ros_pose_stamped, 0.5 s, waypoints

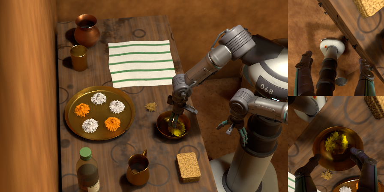R 306 -230 66, 0 0 -100, 99 12 0, 55, tips 0 -35 96, 8 32 97, -8 32 97. L 273 -38 100, 0 0 -100, 0 -100 0, 83, tips 0 50 96, 8 -49 97, -8 -49 97. Camera 1173 214 1282, -55 -37 -75, -60 80 4
right_pose: {position: {x: 0.3062, y: -0.2302, z: 0.0662}, orientation: {x: 0.663, y: 0.748, z: -0.002, w: 0.000}}
right_gripper: {position: 0.0555}
right_thumb: {thumb_x: 0.0000, thumb_y: -0.0345, thumb_z: 0.0960}
right_index: {index_x: 0.0076, index_y: 0.0321, index_z: 0.0967}
right_middle: {middle_x: -0.0076, middle_y: 0.0324, middle_z: 0.0968}
left_pose: {position: {x: 0.2733, y: -0.0381, z: 0.0997}, orientation: {x: 1.000, y: 0.001, z: 0.000, w: 0.000}}
left_gripper: {position: 0.0832}
left_thumb: {thumb_x: 0.0000, thumb_y: 0.0500, thumb_z: 0.0960}
left_index: {index_x: 0.0076, index_y: -0.0493, index_z: 0.0967}
left_middle: {middle_x: -0.0076, middle_y: -0.0493, middle_z: 0.0967}

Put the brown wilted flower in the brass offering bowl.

right_pose: {position: {x: 0.2838, y: -0.3243, z: 0.0845}, orientation: {x: 0.716, y: 0.699, z: -0.001, w: -0.001}}
right_gripper: {position: 0.0551}
right_thumb: {thumb_x: 0.0000, thumb_y: -0.0343, thumb_z: 0.0960}
right_index: {index_x: 0.0076, index_y: 0.0332, index_z: 0.0967}
right_middle: {middle_x: -0.0076, middle_y: 0.0323, middle_z: 0.0965}
left_pose: {position: {x: 0.2734, y: -0.0384, z: 0.0996}, orientation: {x: 1.000, y: 0.001, z: 0.000, w: 0.000}}
